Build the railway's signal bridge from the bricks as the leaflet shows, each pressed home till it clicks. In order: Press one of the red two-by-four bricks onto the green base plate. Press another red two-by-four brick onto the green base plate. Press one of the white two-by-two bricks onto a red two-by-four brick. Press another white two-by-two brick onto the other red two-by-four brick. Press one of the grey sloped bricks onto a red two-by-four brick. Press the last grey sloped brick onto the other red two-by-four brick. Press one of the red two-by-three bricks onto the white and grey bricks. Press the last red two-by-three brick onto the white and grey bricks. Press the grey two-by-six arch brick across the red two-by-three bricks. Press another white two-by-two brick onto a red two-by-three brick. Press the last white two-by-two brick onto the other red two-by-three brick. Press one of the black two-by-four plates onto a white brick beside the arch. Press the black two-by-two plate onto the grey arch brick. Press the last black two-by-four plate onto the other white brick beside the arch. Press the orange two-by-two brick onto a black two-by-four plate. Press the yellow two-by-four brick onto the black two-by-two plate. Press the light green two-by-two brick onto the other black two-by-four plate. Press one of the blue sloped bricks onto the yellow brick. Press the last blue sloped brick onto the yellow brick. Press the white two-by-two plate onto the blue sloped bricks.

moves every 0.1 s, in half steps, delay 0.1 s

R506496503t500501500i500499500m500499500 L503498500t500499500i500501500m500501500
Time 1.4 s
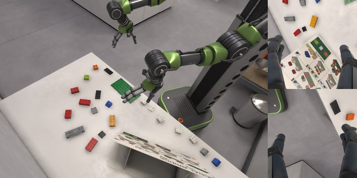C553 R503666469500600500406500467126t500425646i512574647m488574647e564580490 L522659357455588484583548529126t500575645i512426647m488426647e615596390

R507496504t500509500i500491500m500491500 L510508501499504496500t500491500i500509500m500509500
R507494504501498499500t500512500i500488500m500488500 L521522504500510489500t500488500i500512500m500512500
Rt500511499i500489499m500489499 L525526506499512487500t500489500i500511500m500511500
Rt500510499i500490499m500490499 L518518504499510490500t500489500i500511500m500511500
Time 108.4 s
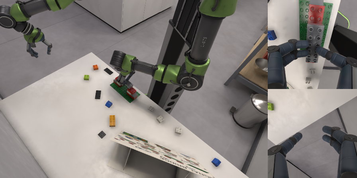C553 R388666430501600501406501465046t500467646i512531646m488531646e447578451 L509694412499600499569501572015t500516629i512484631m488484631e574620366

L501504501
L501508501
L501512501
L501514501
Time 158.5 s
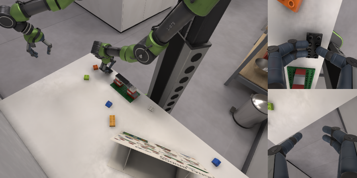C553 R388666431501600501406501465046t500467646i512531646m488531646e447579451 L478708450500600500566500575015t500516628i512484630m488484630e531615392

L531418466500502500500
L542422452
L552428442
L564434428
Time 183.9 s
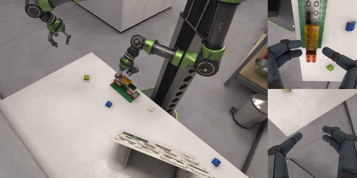C553 R408665455501600501406501466046t500467646i512531646m488531646e467578475 L503683415498600502424500435043t500530629i512470630m488471630e593620390

L364508540499544499500
L366518538499542501500
L370524537499540501500
L377532535499538501500
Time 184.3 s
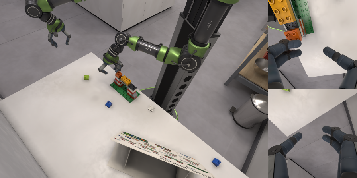C553 R407666456501600501406501466046t500467646i512531646m488531646e467578475 L479685422500600501410500457045t500531629i512470630m488470630e574621399

L384538534499538501500
L393544531499534501500
L401548528501532501500
L415552526501528501500
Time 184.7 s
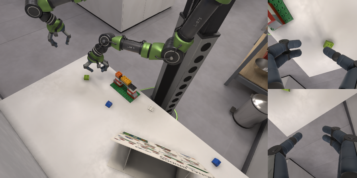C553 R407666456501600501406501466046t500467646i512531646m488531646e467579475 L459692428500600500402500478045t500531629i512470630m488470630e554618405

L428554521501526501500
L446556517500520503500
L460554511500514503500
L479548507499508501500
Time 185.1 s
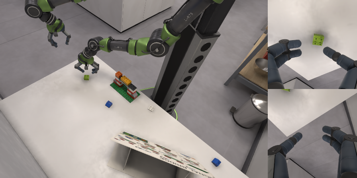C553 R407666456501600501406501466046t500467646i512531646m488531646e467579475 L446702431500600500400500492045t500531629i512470630m488470630e539611409

L490536504500504500500
L499522501
hold
hold
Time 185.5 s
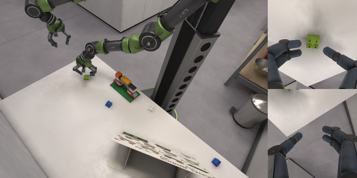C553 R407666456501600501406501466046t500467646i512531646m488531646e467579476 L444708432501600500400501495045t500531629i512470630m488470630e533608411

hold
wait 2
L504498499
hold
hold
